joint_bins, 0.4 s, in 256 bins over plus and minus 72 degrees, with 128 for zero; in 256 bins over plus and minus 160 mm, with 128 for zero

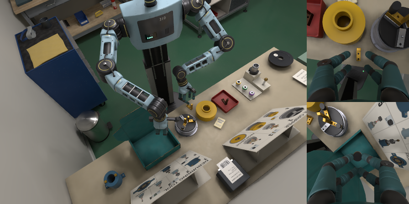R joints 87 22 -96 60 -89 82 -119, 591 -143 252, 0 0 -100, 93 -38 0, 14, tips 18 -15 130, 19 14 130, -19 6 127, -19 -5 127. L joints 46 31 -92 111 -154 89 20, 376 89 92, 33 15 -93, 41 -91 0, 33, tips 19 24 131, 19 -25 131, -19 -24 131, -19 24 131. Torso joints 905. Base. Camera 997 -176 1138, -55 3 -84, 27 95 -15

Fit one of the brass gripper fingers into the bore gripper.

128 128 128 128 128 128 128 0 128 128 128 128 128 128 128 128 128 128 127 128 127 127 127 121 126 123 127 54 128 126 128 128 131 128 128 129 128 128 127 128 128 128 128 128
